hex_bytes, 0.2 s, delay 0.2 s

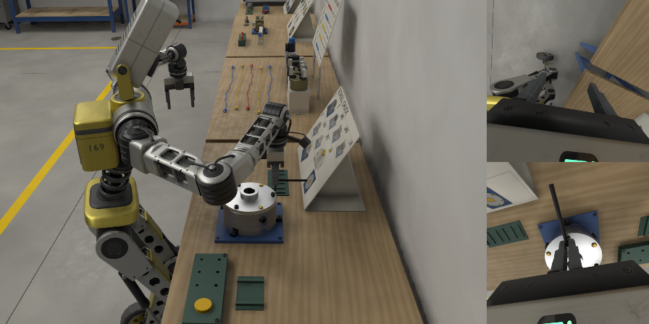R 75 756 1253, 1 100 0, -4 0 -100, 5. L -260 748 1821, 0 100 0, 98 0 17, 80. Base. Camera 912, -1 48 87, 100 2 0

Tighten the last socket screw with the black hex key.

7E07FF82E800800800FFF80080080080080080045A800800800
